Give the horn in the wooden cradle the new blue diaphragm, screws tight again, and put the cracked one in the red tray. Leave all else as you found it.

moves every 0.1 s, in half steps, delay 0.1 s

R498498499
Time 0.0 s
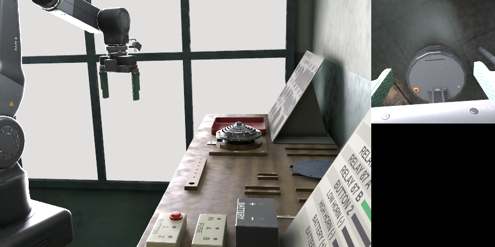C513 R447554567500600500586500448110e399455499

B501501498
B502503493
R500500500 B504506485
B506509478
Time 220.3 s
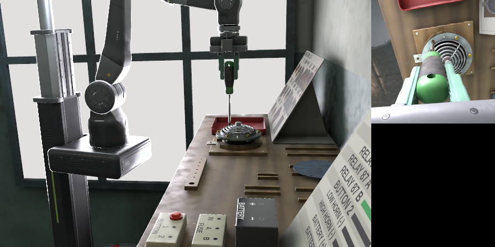C513 R532543574500600500600500498031e453455612

R501506503503390499500
R501504503503396499500
R501496503502436501500
R498490503500484500500
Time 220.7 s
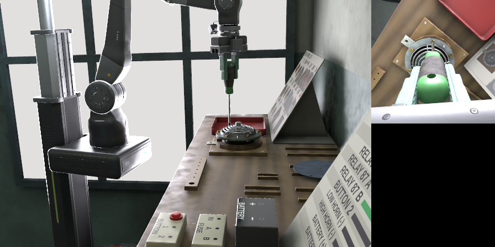C513 R532543574500600500573500568031e453455612

R498488503501542498500
R497490501501588498500
R498494499502608501500
R498496499500610500500
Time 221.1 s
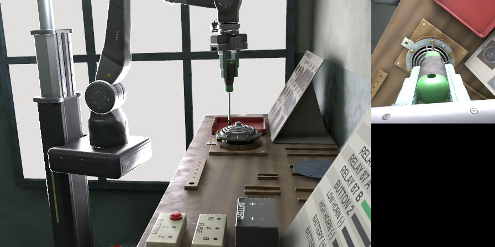C513 R532541574501600500595499533031e453455612

R497498501500610500500
R496496502500610500500
R497496501500610500500
R500496500500610500500
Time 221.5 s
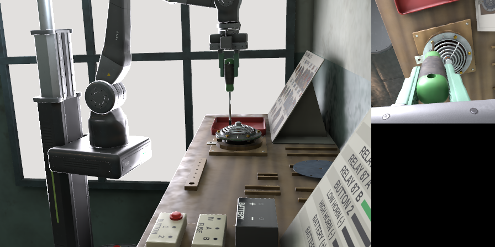C513 R532541574500600500587500450031e452455612

R500496500500610500500
R497496501500610500500
R496496502500610500500
R498498503500610500500
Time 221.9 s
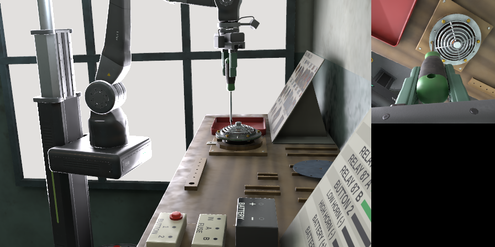C513 R532540574500600499520499402031e452455612

R499498502500610500500
R497498501501610498500
R497496501501610498500
R499496502500610500500
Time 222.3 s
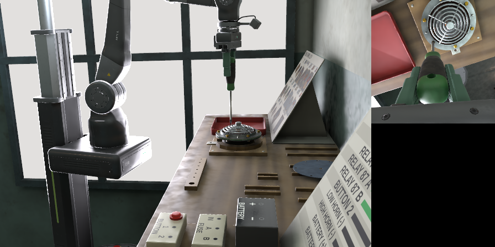C513 R532540574500600500440500420031e452455612

R499496502500610500500
R499498502500610500500
R500496500501612498500
R500496500501612498500
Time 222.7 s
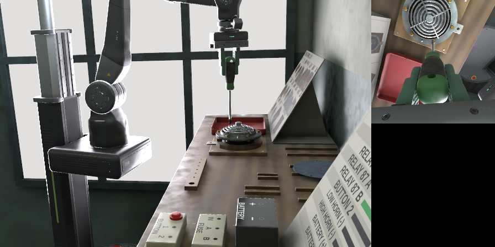C513 R532540574500600500400500492031e452455612

R498496499500610500500
R497498498500610500500
R496498499500610500500
R494496501500610500500
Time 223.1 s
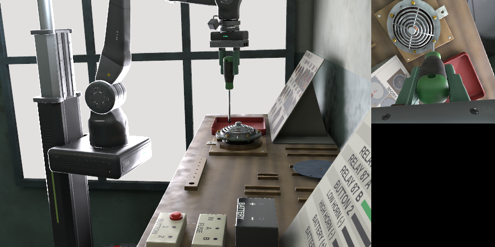C513 R532539574500600500429500570031e452455612

R494496501500610500500
R494498501500602500500
R496498502500564500500
hold
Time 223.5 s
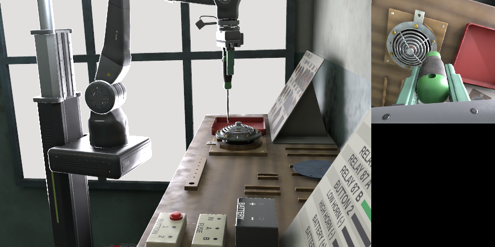C513 R531539574500600501498499600031e451454612

hold
hold
R503510499
R507520500500502500500
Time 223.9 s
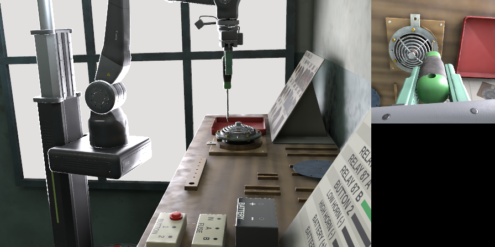C513 R532540574500600500502500600031e452455612

R504522501
R499516502498492499500
R497508501498454499500
R499510502500414500500
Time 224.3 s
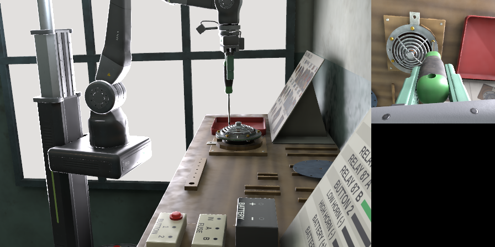C513 R532543574500600500487500599031e453455612

R499508502500396500500
R498508503500390500500
R496508502500390500500
R496508502500392500500
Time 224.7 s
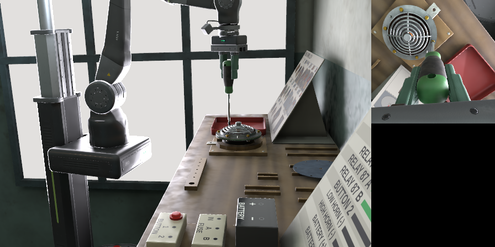C513 R532543575500600500419500559031e453455612

R496508502500392500500
R494508501500390500500
R494508501500390500500
R496508499500392500500
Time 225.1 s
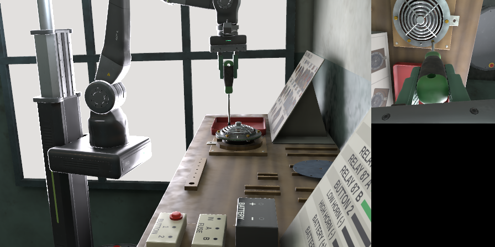C513 R531543575501600499402500480031e452455612

R496508499502392501500
R494508498501390503500
R494508498499390502500
R495508497501392503500
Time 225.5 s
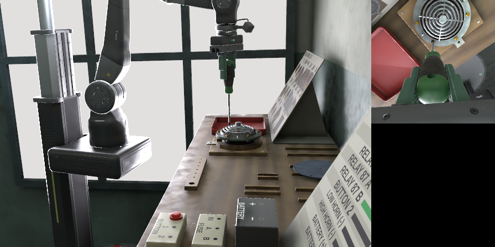C513 R531543575501600499448500414031e451454612

R497508498501392503500
R497508498501390503500
R497508498499390502500
R498508496499392502500
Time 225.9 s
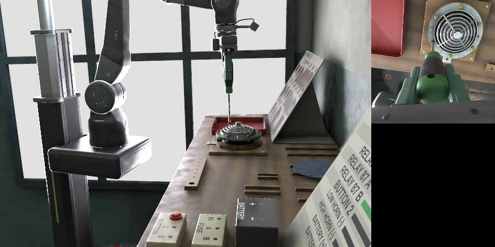C513 R531542574502600500528499404031e451454612

R499508497499392504500
R499508497498392503500
R499508497499390502500
R499508497499390502500
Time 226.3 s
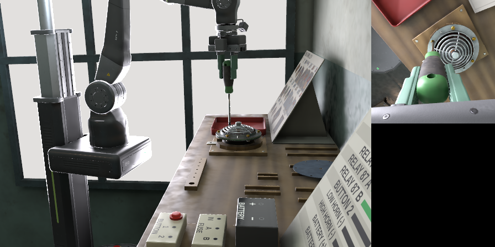C513 R531542573502600501590499456031e452455612

R501508498498392503500
R501508498496392502500
R500508500497390501500
R502508501499390502500
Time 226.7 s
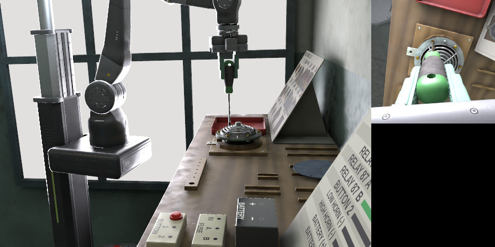C513 R532542573501600501593499536031e452455612

R502508501499390502500
R499508502497398501500
R499500502497438501500
R497492501499486502500
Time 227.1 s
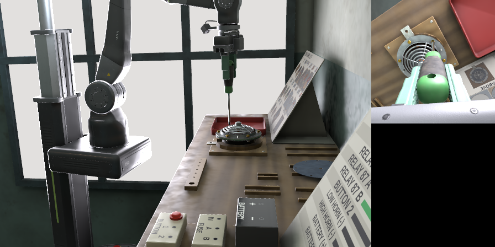C513 R532542574501600500550499587031e453455612

R497490498499542502500
R497492498500586500500
R496496499500604500500
R496498499500606500500
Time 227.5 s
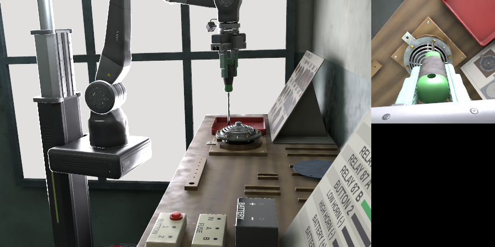C513 R532541573500600500587500549031e452455612

R496498499500606500500
R494498501500608500500
R494500501500608500500
R496500502500606500500
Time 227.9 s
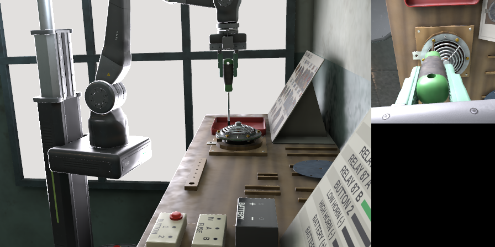C513 R531541573500600500595500469031e452455612

R496500502500606500500
R495498504500608500500
R495498504500608500500
R498498503500608500500
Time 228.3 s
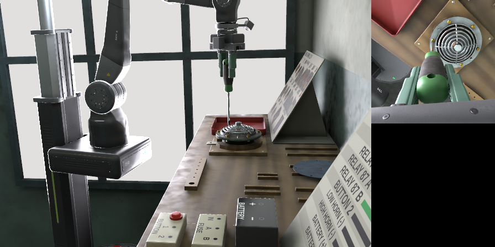C513 R530541574500600500542500409031e451454612

R499498504500608500500
R499498504500608500500
R499498504500608500500
R501500503500606500500
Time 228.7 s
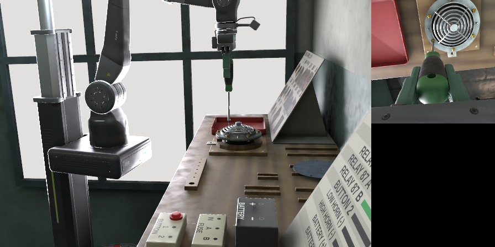C513 R531541575500600500461500408031e451454612

R501500503500606500500
R501500503500608500500
R501498503501608498500
R502498501501608498500
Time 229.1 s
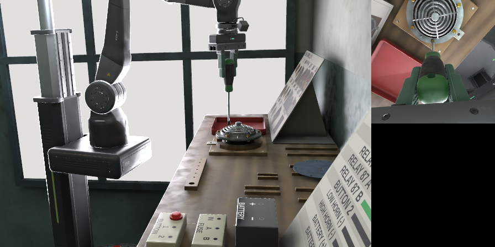C513 R531541575500600500406500466031e451455612

R502498501500608500500
R502498501500608500500
R501498498500608500500
R501498498500606500500
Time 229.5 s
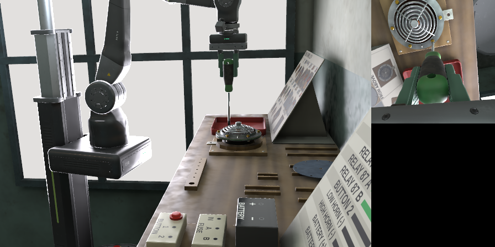C513 R532541575500600500412500547031e452455612

R501498498500606500500
R498498499498608499500
R497500498498608499500
R499500497500600500500
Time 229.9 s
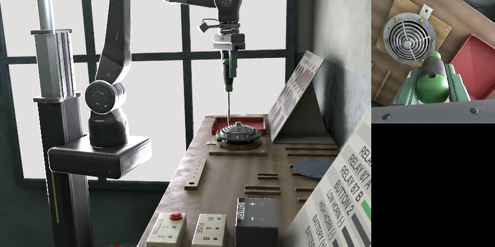C513 R532541574500600500474500597031e452455612

R499506497500562500500
R498512499500514500500
R498510503500458500500
R498508503500412500500
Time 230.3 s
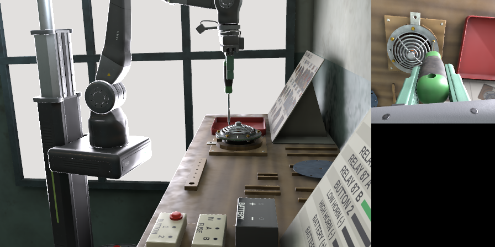C513 R532542574500600500488500599031e453455612

R498508503500394500500
R498508503500390500500
R497508505500390500500
R495508504500390500500
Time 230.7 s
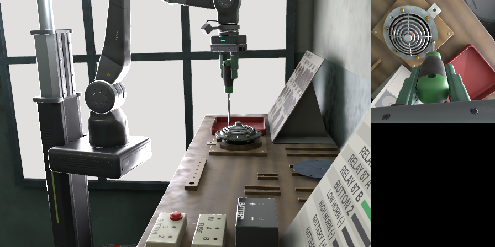C513 R532542574501600499419501559031e452455612

R495508504501390503500
R494508501501398503500
R494508501501436503500
hold
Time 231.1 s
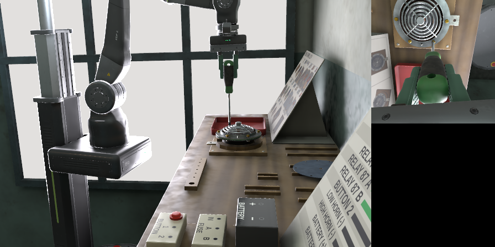C513 R532542575501600499400501495031e451454612

hold
R497508501501498503500
hold
R496508502501490503500
R494508501501452503500
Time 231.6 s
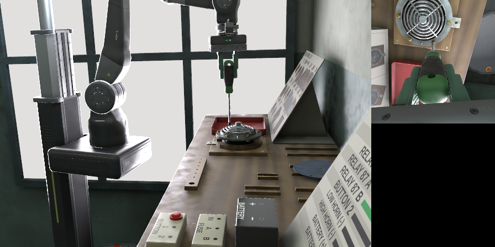C513 R532542575501600499400501491031e451454613

R494508501501412503500
R494508498501396503500
R494508498501392503500
R494508498501390503500
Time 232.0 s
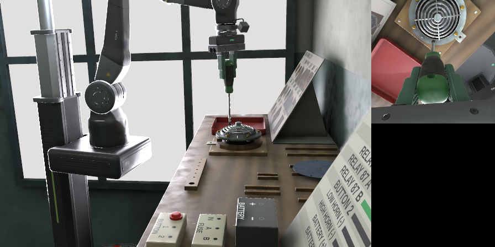C513 R531542575502600500431501427031e451454612

R496508499499390504500
R497508498498390503500
R497508498498390503500
R498508496499390502500
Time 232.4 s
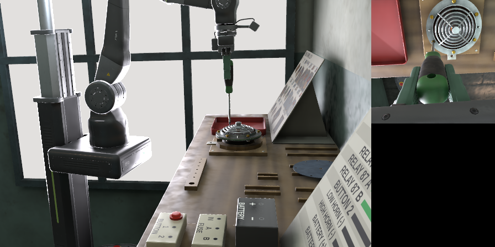C513 R531542575502600500507500400031e451454612

R498508496498390503500
R499508497498390503500
R499508497499390502500
R499508497499390502500
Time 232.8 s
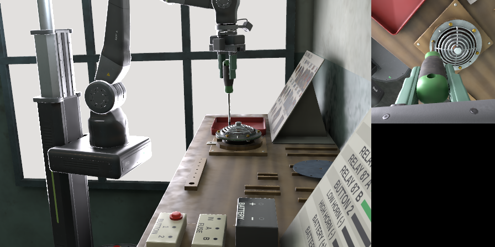C513 R531542574501600501579500438031e452455612

R499508497497390501500
R501508498497390501500
R503508499497390501500
R503508499497390501500
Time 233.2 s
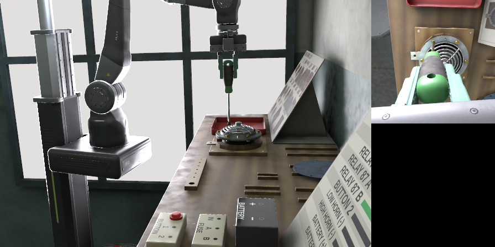C513 R531542573501600501599499516031e452455612

R502508501497390501500
R502508501498390499500
R501508503500398500500
R501508503500436500500
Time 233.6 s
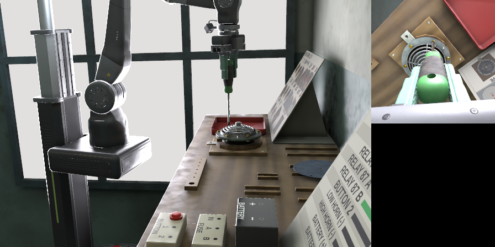C513 R532542573500600500557500582031e453455612

hold
R499508502500494500500
hold
hold
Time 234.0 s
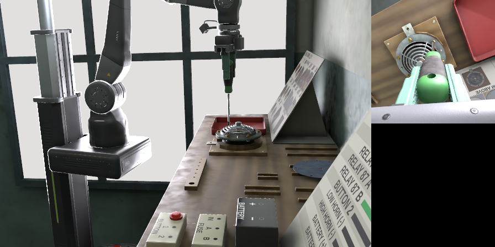C513 R532542574500600500548500588031e453455612

R500500500
R499492502500508500500
R497490501500546500500
R496490499500586500500
R497494498500604500500
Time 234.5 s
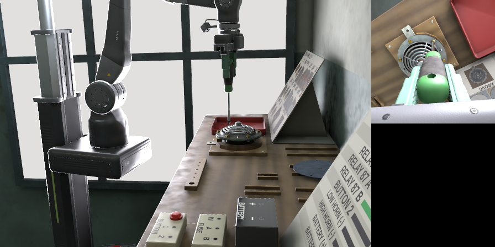C513 R532541574500600500568500573031e452455612

R497496498500606500500
R496498499500606500500
R493498500500608500500
R494498501500608500500
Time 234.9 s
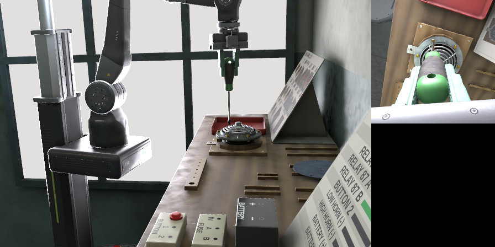C513 R531541573500600500600500500031e452455612

R496496502500608500500
R495496504500606500500
R495498504500606500500
R496498502500608500500
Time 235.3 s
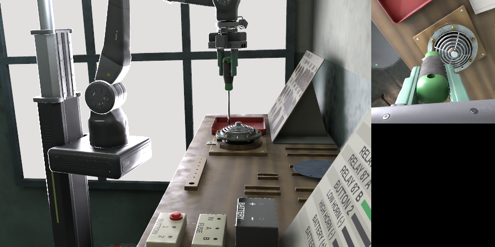C513 R531540574500600500568500426031e451454612

R498496503500608500500
R498496503500608500500
R499498504500608500500
R499498504501608498500
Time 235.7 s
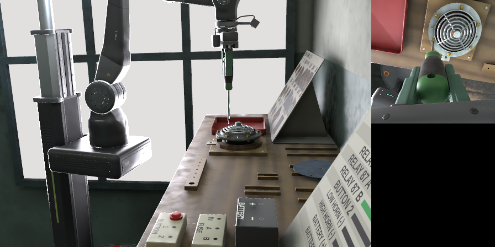C513 R531540574500600499491499400031e451454612

R499498504501608498500
R499498502500606500500
R502496501500606500500
R502496501500608500500
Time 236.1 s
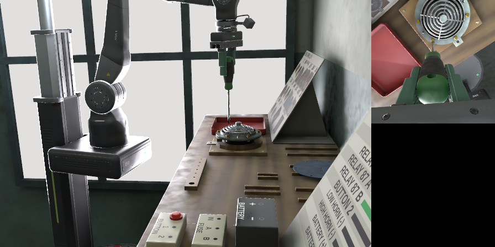C513 R531540575500600500421500439031e451454613

R502498501500608500500
R502498501501608498500
R502496501501608498500
R501496498500608500500
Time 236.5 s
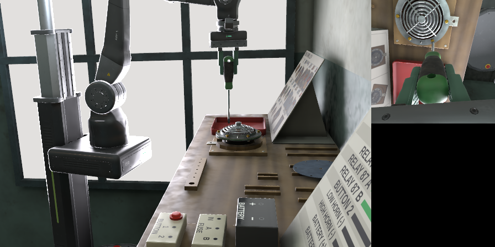C513 R532539575500600500402500517031e451454612

R499498497500608500500
R498498496500606500500
R497496498500606500500
R496496499500608500500
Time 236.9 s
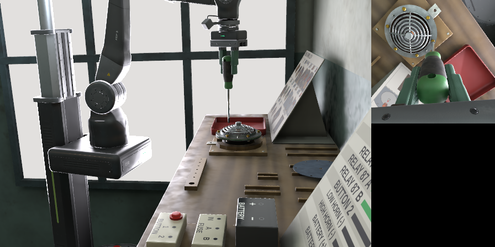C513 R532539574500600500446500584031e451455612

R496496499498600499500
R496496499498562499500
R497498501500522500500
hold
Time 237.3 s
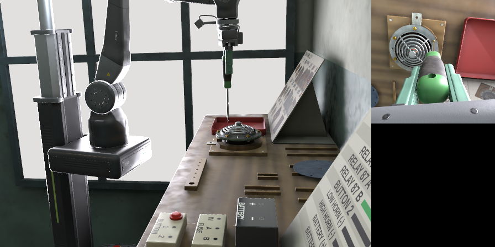C513 R531538574500600500502500600031e451454612

hold
R502510501
R506520502
R504522501
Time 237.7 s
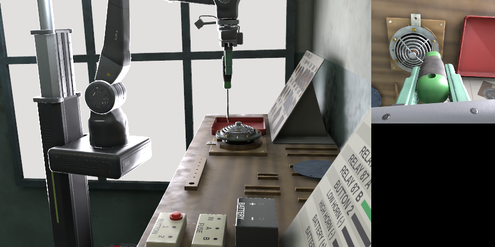C513 R532540574500600500502500600031e452455612

R500516500500492500500
R499508502500454500500
R499508504500414500500
R497508505500396500500
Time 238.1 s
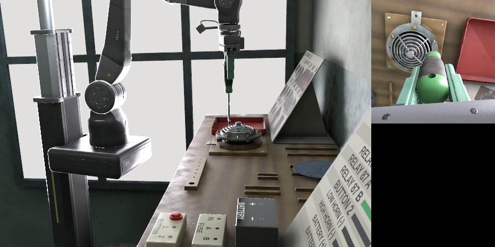C513 R532542574500600500478500598031e453455612

R497508505500392500500
R497508505502390501500
R496508502502390501500
R494508501502392501500
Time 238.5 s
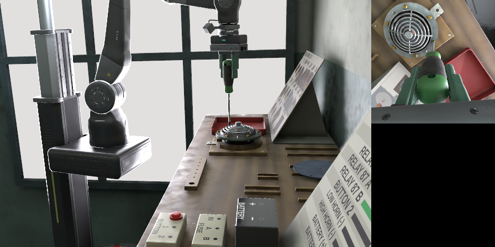C513 R532542575500600499414500550031e452455612

R493508503502392501500
R494508501502390501500
R494508501501390503500
R496508499501392503500
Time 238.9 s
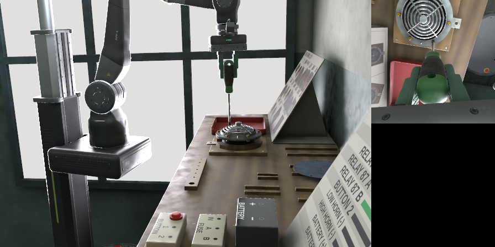C513 R532542575501600499405501470031e451455612

R494508498501392503500
R494508498501390503500
R495508497499390502500
R495508497499392502500
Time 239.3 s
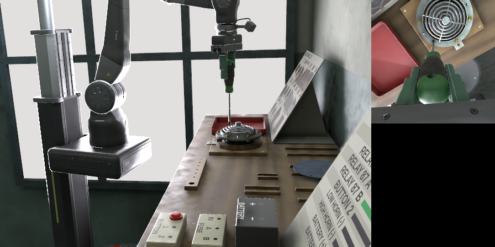C513 R531542575501600499457500409031e451454612

R497508498501392503500
R498508496499390502500
R499508497499390502500
R499508497499392502500
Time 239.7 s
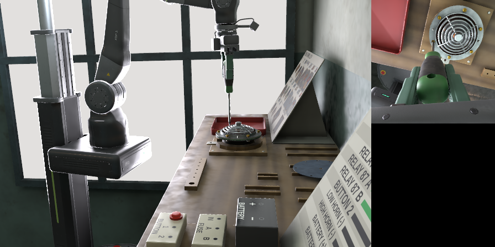C513 R531542574501600500538500407031e451455612

R501508498499392502500
R501508498499390502500
R501508498499390502500
R501508498497392501500
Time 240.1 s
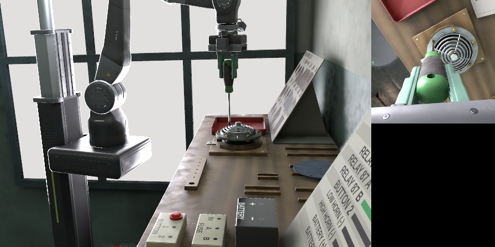C513 R531542574501600501594500465031e452455612

R500508500498392499500
R502508501500390500500
R502508501499390502500
R502506501499392502500
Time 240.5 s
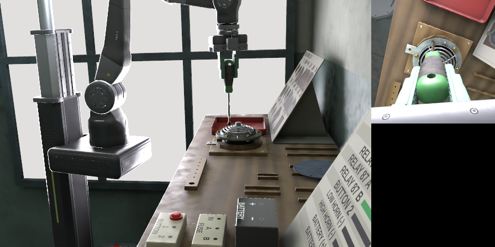C513 R532542573500600501589499546031e453455612

R501506503500398500500
R501498503500436500500
R499490502500486500500
R498488499500542500500
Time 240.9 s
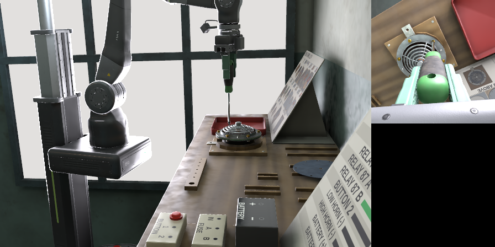C513 R532542574500600500550500587031e453455612

R497492498500586500500
R494498498500604500500
R493498500500606500500
R494498501500606500500
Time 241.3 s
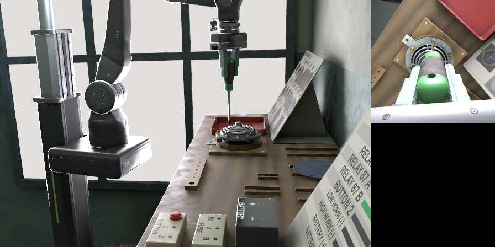C513 R532541573500600500592500540031e452455612

R496498499500608500500
R496500502500608500500
R496500502500606500500
R495498504500606500500
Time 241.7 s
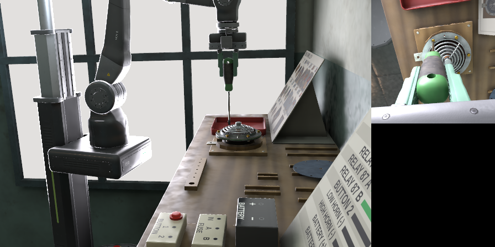C513 R531541574500600500591500459031e451455612

R495498504500608500500
R496498502500608500500
R498498503500608500500
R498498503500608500500
